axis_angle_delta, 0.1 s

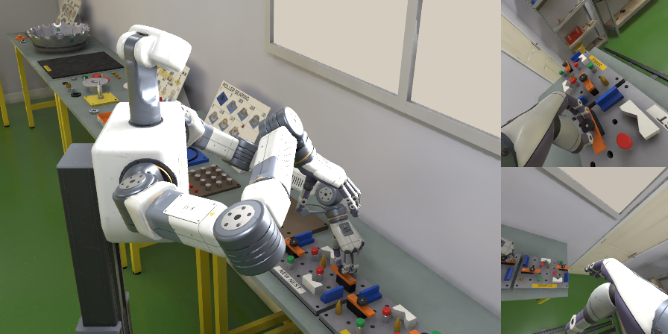R 460 -150 454, 0 0 -100, 100 0 0, 96, tips 15 -12 123, 21 106 124, 4 106 125, -13 107 122, -28 104 102. L 566 165 63, 1 0 -100, -46 89 -1, 20, tips 15 -28 124, 24 -62 125, 6 -63 125, -10 -42 56, -22 -41 51. Base. Camera 296 -1302 1126, 0 90 -44, 100 0 -1

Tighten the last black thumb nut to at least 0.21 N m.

right position: 0.0 0.0 0.0; thumb: 0.0 0.0 0.0
left position: 0.1 0.1 0.0; rotation: -0.02 0.02 -1.00 26.5; gripper: 0.5; thumb: 0.0 -1.2 -0.3; index: -0.1 0.9 -0.2; middle: 0.0 0.6 -0.2; ring: 0.0 0.0 0.0; little: 0.0 0.0 0.0
base: 0.0 0.0 0.0
